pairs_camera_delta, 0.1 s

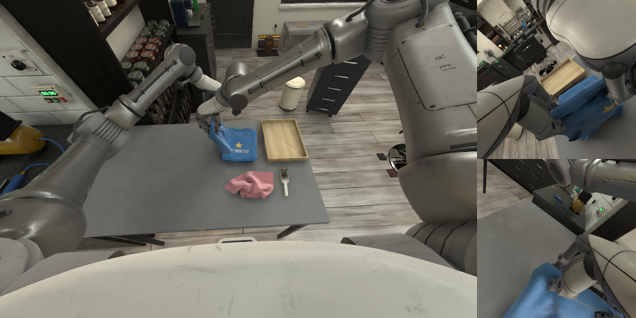R -109 -109 634, 0 54 84, -100 1 -1, 4, tips 16 33 135, 26 52 135, 9 55 137, -11 53 132. L -97 -219 704, 0 54 84, -100 1 -1, 4, tips 16 -33 135, 25 -53 135, 9 -54 136, -11 -53 132. Base. Camera 681, 0 -54 -84

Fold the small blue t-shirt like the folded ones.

R: position x=-3 y=+1 z=+0 rotation rx=+0.0 ry=+0.2 rz=-0.2 grip=-3 thumb thumb_x=+6 thumb_y=+43 thumb_z=-20 index index_x=-7 index_y=-21 index_z=-10 middle middle_x=-4 middle_y=-15 middle_z=-9 ring ring_x=+0 ring_y=-1 ring_z=+0 | L: position x=-4 y=+0 z=+0 rotation rx=+0.0 ry=+0.3 rz=-0.1 grip=-4 thumb thumb_x=+6 thumb_y=-42 thumb_z=-19 index index_x=-6 index_y=+23 index_z=-11 middle middle_x=-4 middle_y=+13 middle_z=-7 ring ring_x=+0 ring_y=+1 ring_z=-1 | base forward=+0 left=-6 turn_left=+0.0
